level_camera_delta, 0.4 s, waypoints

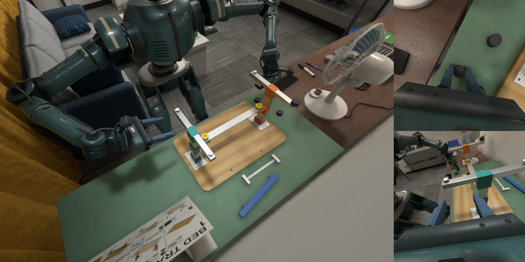R -129 485 337, 78 37 50, 54 0 -84, 62. L 357 677 655, 25 94 -24, -67 -1 -74, 27. Base. Camera 697, -3 83 55, 100 4 0

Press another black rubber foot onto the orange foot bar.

R500500500499501500500 L499467500500501499473 B500500500
